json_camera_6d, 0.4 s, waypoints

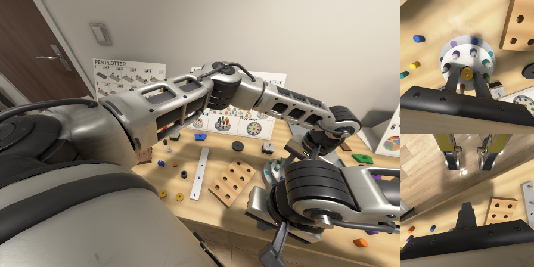R 150 220 323, 0 71 71, -90 -31 31, 0. L 316 122 456, 0 71 71, -58 -57 58, 33. Base. Head 40 45. Camera 1269, 0 -71 -71
{"right": {"position": [0.150, 0.220, 0.323], "rotation": [-0.435, 0.639, -0.635, -0.901, -0.306, 0.309], "gripper": 0.000}, "left": {"position": [0.316, 0.122, 0.456], "rotation": [-0.814, 0.412, -0.410, -0.581, -0.574, 0.577], "gripper": 0.033}, "base": [0.000, 0.000, 0.000], "head": [0.697, 0.786]}

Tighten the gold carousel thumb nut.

{"right": {"position": [0.151, 0.220, 0.323], "rotation": [-0.435, 0.639, -0.635, -0.900, -0.306, 0.309], "gripper": 0.000}, "left": {"position": [0.316, 0.122, 0.456], "rotation": [-0.086, 0.705, -0.704, -0.996, -0.061, 0.061], "gripper": 0.033}, "base": [0.000, 0.000, 0.000], "head": [0.698, 0.786]}
